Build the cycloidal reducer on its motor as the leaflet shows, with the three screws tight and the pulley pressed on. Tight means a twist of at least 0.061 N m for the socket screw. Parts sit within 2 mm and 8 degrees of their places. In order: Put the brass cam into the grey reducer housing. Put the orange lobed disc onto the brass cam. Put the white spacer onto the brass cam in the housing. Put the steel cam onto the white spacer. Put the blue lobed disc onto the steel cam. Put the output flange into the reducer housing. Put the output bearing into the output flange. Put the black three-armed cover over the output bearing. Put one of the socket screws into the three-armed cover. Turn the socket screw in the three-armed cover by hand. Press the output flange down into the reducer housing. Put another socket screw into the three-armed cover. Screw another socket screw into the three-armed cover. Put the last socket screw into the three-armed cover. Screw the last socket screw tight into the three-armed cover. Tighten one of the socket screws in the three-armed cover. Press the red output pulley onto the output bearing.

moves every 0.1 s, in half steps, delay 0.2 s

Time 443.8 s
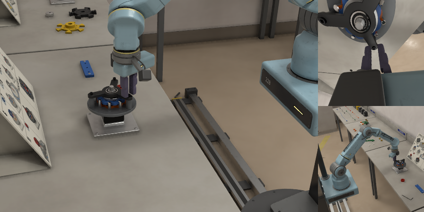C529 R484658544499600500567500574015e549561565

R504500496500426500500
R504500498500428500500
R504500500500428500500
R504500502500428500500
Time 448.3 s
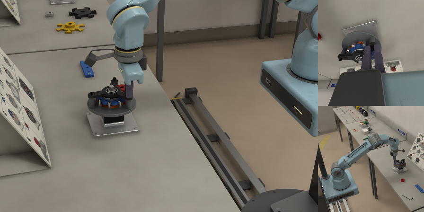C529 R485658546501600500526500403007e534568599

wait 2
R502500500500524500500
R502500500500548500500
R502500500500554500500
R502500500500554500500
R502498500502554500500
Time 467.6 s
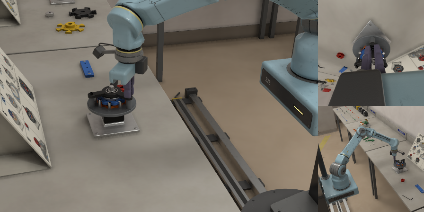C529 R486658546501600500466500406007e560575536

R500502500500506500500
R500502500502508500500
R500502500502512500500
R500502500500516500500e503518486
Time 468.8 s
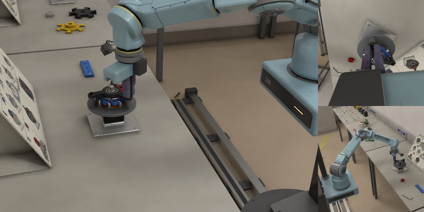C529 R486658546501600500443500418007e562584530

hold
hold
hold
hold
R500502500500500500514
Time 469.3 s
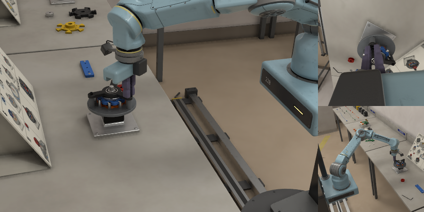C529 R486658546501600500443500418007e562584530

R500502500500500500507
hold
hold
hold
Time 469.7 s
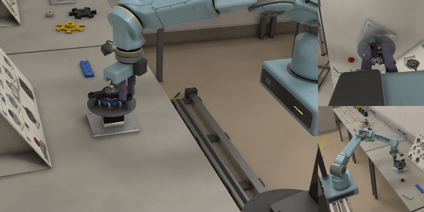C529 R486658546501600500443500418021e562584530

hold
hold
hold
R500500500
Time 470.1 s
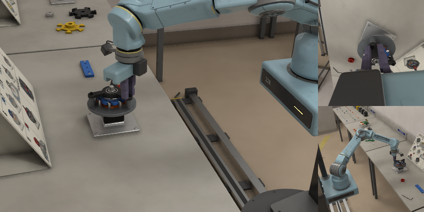C529 R486658546501600500443500418014e562584530

R502498502e502506494
R502498504500486500500e502512492
R500500504500458500500
R496500504500436500500
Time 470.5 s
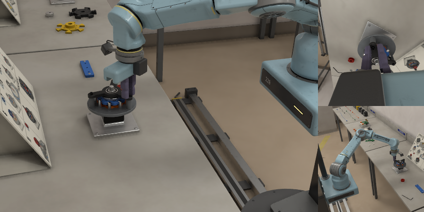C529 R486658546501600500444500417014e563584529

R496498504500428500500
R496500502500428500500
R496500500500426500500
R496500500500426500500
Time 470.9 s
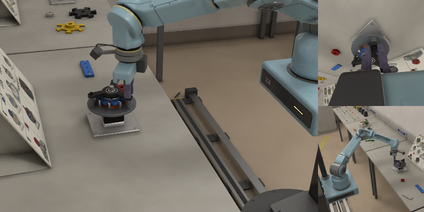C529 R486658547501600500488500401014e561581532

R496500500500428500500
R496500500500428500500
R496498498500428500500
R496500498500428500500
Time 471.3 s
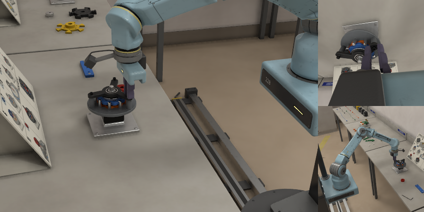C529 R485658547501600501543500410014e559576537

R496500498500428500500
R500500498500440500500
R502498496500472500500
R504500496
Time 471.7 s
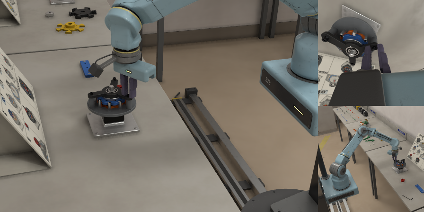C529 R484658546500600501583500445014e557571543

R502502498500500500500
hold
hold
hold
hold
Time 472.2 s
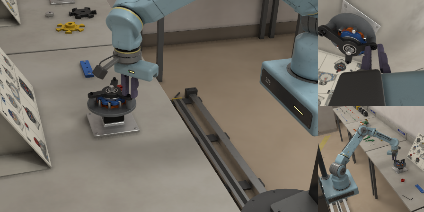C529 R485658546500600501587501451014e558570544

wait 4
R502500500500500500486
hold
R500498500
hold
hold
hold
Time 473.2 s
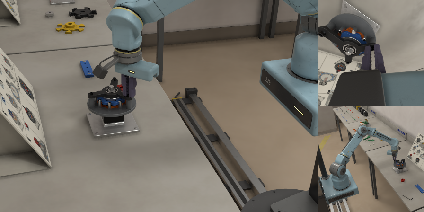C529 R485658546500600501587501451007e558570544

hold
hold
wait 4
R500498500500500500500
hold
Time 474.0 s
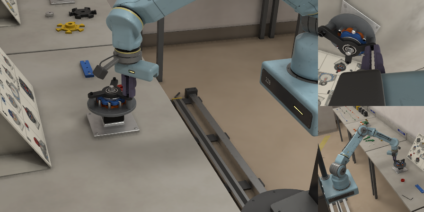C529 R485658546500600501587500451006e558570544

hold
hold
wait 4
R500498500500506500500
R500498500500512500500
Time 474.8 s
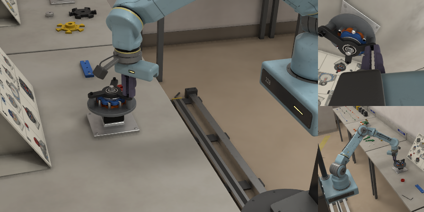C529 R485658546500600501587500451006e558570544

R500498500500514500500
R500498500500514500500
R500500500500496500500
hold
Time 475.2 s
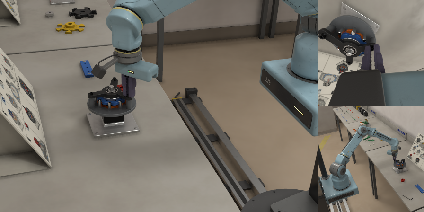C529 R485658546500600501583500445006e558570543

hold
hold
hold
hold
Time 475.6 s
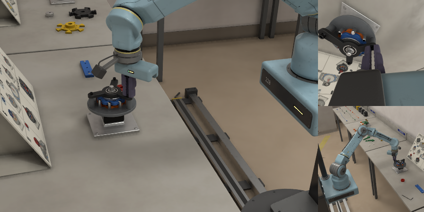C529 R485658546500600501585500447006e558570543

hold
hold
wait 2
R500500500500500500515
R500500500500500500508
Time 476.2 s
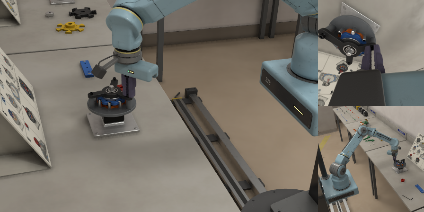C529 R485658546500600501585500447006e558570543

hold
hold
R500498500
R498496502
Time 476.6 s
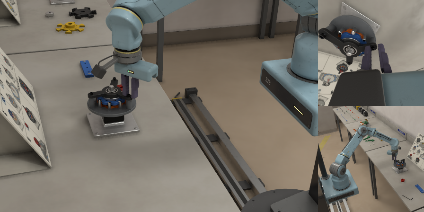C529 R485658546500600501585500447014e558570543

R496492502
R496488502
R498486500
R500484500
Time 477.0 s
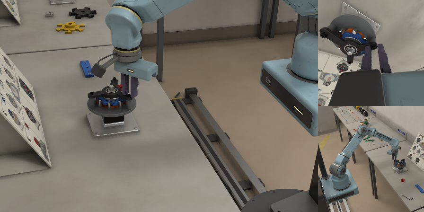C529 R485657546500600501585500447015e557570544

R500488500
R500494500
hold
hold
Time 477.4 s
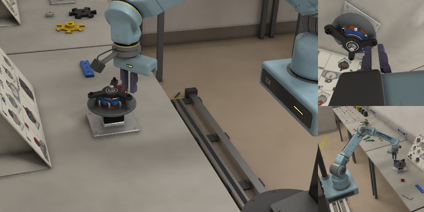C529 R484654546500600501585500447015e558568544

R500498500500484500500
R500498500500468500500
R500498502500462500500
R500500502500462500500
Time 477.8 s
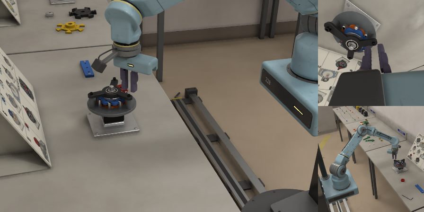C529 R484654546500600501591500458015e558567545

R500498502500462500500
R500498502500462500500
R500498504500464500500
R502500504500464500500
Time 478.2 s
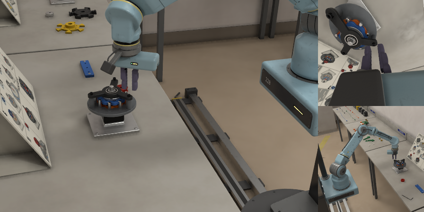C529 R484654547500600501598500483015e557566548

R502498504500462500500
R500498504500462500500
R500498504500464500500
R502498506500464500500
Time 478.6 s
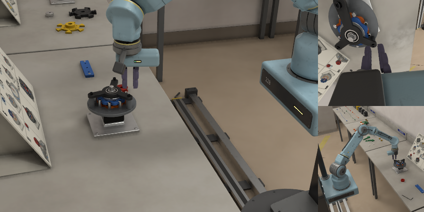C529 R485653547499600501599501512015e556563551

R502498506500462500500
R500498506500462500500
R500500506500464500500
R500500504500464500500
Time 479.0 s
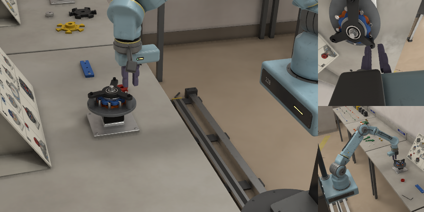C529 R485653549499600500592501539015e555561555

R500498506500462500500
R499498508500462500500
R500498506500464500500
R500498506500464500500
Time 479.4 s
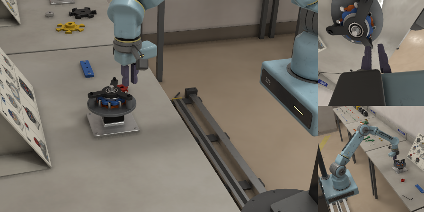C529 R485653550499600500575501567015e554559560

R499498508500464500500
R501498510500462500500
R499500508500462500500
R499500508502464500500
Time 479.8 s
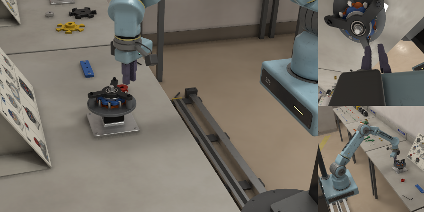C529 R485652552499600500556501583015e553558563

R500500506500462500500
R499498508500464500500
R499498508500464500500
R500500506500462500500
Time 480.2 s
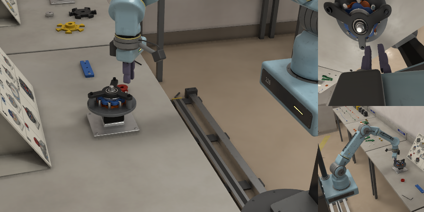C529 R485652553499600500530501596015e552557567

R499500508500462500500
R498500508500462500500
R498498508500462500500
R499498508500464500500
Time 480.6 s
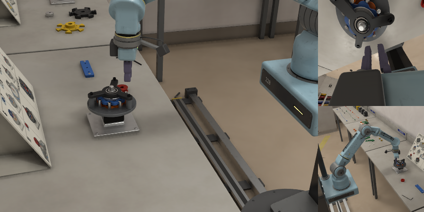C529 R484652555499600500497500600015e551556572

R499498508500464500500
R497500510500464500500
R495500510500462500500
R498500508500462500500
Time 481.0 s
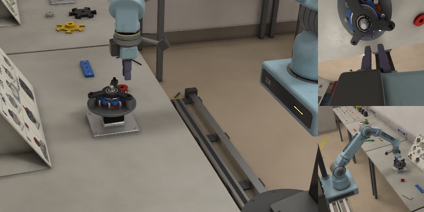C529 R484652557499600500473500596015e550555575

R498500506500464500500
R496502508500464500500
R496502508500462500500
R495500510500464500500
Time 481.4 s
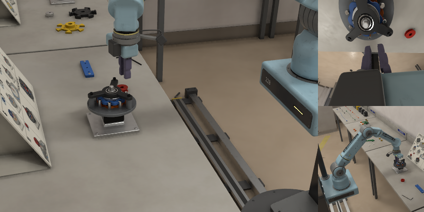C529 R483652559500600499443500582015e548555579

R496500508500464500500
R496500508500462500500
R496502506500462500500
R496502508500464500500
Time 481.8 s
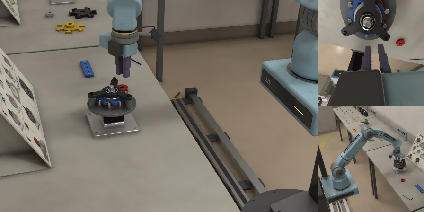C529 R482652561500600499425500566015e547555582

R496500508500464500500
R496500508498462500500
R494502508498462500500
R494502508500466500500
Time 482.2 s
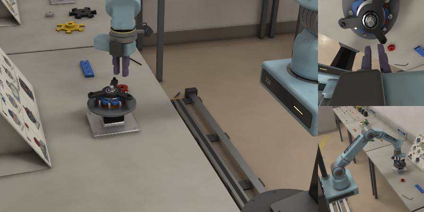C529 R481652562500600499409500541015e545556586

R498500502500480500500
hold
R500500500
hold
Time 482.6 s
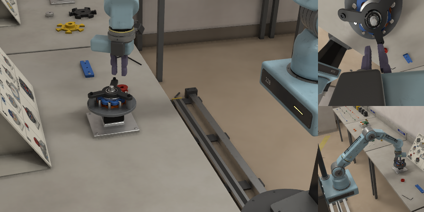C529 R480652563501600499402501522015e544557589

R500500502500498500500
R498500502500484500500
R496500504500470500500
R494500506500464500500
R494500506500462500500
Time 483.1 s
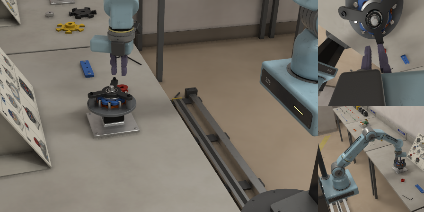C529 R480653564501600499401501514015e544557589

R494502506500462502500
R496502504500462500500
R496502506500462500500
R494502506500462500500
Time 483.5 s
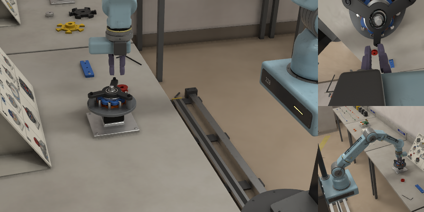C529 R479653565500600499401500485015e542558592

R496502506500464500500
R496502506500464500500
R496502506500462500500
R496502504500462500500
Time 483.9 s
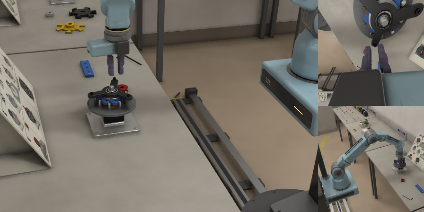C529 R478653566501600500410501457015e541559595

R496502504500464500500
R496502504500464500500
R496502504500462500500
R496502504500462500500
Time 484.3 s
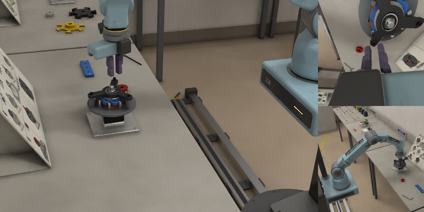C529 R476654567501600500428501431015e539561599

R498502502500464500500
R498502502500464500500
R498502504500464500500
R498500502500464500500
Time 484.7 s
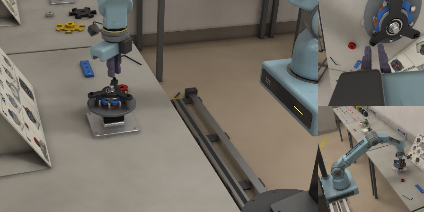C529 R476654567501600500448501415015e538562600

R498502500500462500500
R498502500500462500500
R500502502500464500500
R500502502500466500500
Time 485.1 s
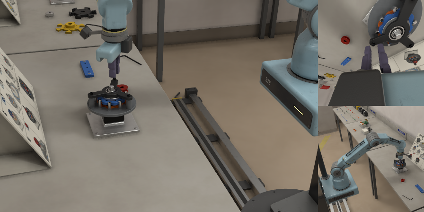C529 R475654568501600500478501402015e537563603

R500502500500478498500
hold
hold
hold
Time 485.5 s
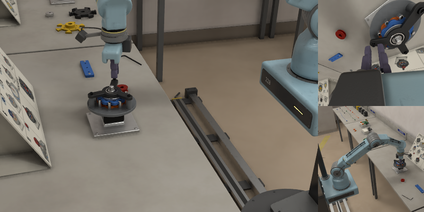C529 R475655568501600501495501400015e537564604

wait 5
R500502500
R500504500
R498506500
R498506500
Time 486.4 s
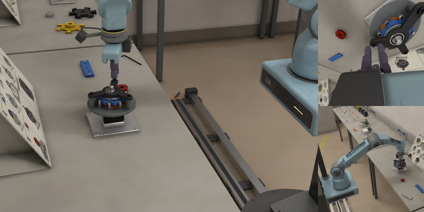C529 R475655568501600501494501400015e536564604

R500506502
R500508502
R498508500
R498508498
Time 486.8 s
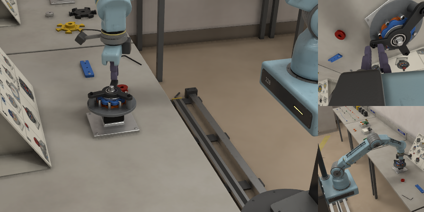C529 R475656568501600501494501400015e536565604

hold
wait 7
R500502500
R500502498500500500492
hold
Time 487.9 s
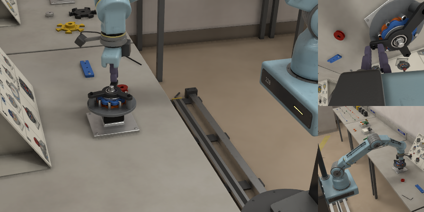C529 R475657568501600501494501400015e535566604

hold
hold
hold
R500500502500500500497
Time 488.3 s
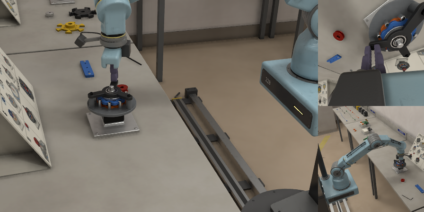C529 R475658568501600501494501400007e535566604

hold
hold
R502500502500530500500
R502500502500562500500
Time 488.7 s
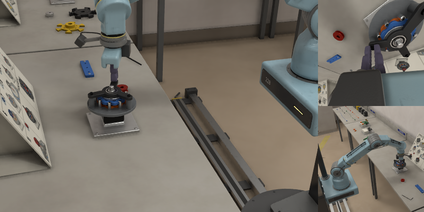C529 R475658568501600501494501400007e535566604

R504500502500574500500
R504500500500574502500
R504500500500574500500
R502500500500574500500
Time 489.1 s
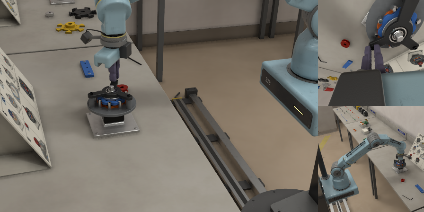C529 R475658567501600500453500412007e537564601

R502500500502574500500
R502500500502574500500
R502500498500574500500
R502500498500572500500
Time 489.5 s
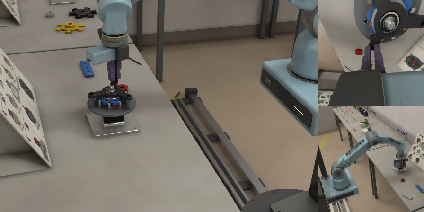C529 R476658567501600499413500451007e538562596

R502500498502572500500
R500500500500574498500
R500498500500574498500
R500498500502574500500
